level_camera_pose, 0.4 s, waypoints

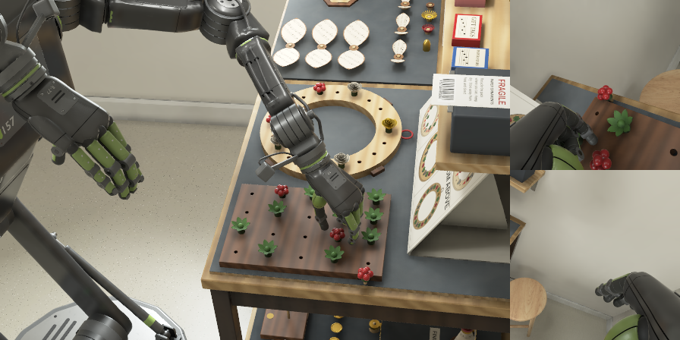R -273 718 802, 0 100 0, 90 0 -43, 96, tips 15 -12 123, 21 106 124, 4 106 125, -13 107 122, -28 104 102. L 45 1171 1081, 1 100 -2, -75 2 66, 30, tips 15 -16 124, 15 -78 125, 6 -44 74, -10 -40 66, -21 -39 60. Base. Camera 1217, -6 68 73, 100 9 0
R432680450500600500590500457096t500500500i500500500m500500500r500500500l500500500 L511793520501600498425502566030t500500500i500500500m500500500r500500500l500500500 B500500500

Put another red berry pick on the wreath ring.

R432679451500600500590500457096 L511793520501600498425502566013t500488500i500511500
